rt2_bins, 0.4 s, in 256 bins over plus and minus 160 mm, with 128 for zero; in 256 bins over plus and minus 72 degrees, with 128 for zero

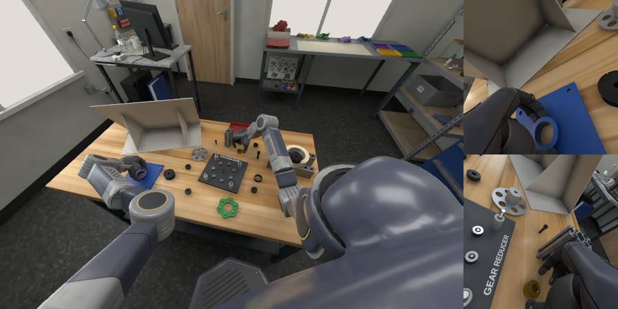R 562 -349 830, 0 0 -100, 92 40 0, 25, tips 15 19 124, 15 75 125, 6 43 74, -10 41 66, -21 39 59. L 661 123 822, 0 0 -100, -88 47 0, 45, tips 15 -15 124, 24 -74 125, 6 -75 125, -10 -43 56, -22 -42 51. Base. Head -30 50. Camera 102 -40 1437, 56 -32 -76, -50 -87 0

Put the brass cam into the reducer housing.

0 128 128 118 128 128 128 211 128 131 128 128 125 128 128 128 128 128 128 128 128 128 128 128 128 128 128 128 128 176 128 128 128 128 128 128 128 128 128 128 128 128 128 128 128 128 128 128 128 128
